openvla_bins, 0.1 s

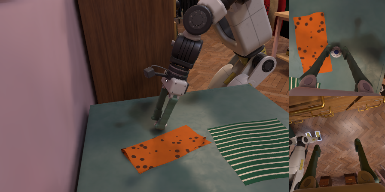R 241 -453 1854, 11 89 45, -13 -44 89, 124. L 47 81 769, -31 88 37, -19 -43 88, 40. Camera 1337, -8 -89 -45

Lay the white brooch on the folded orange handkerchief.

128 128 128 128 128 128 255 140 131 119 129 138 133 79
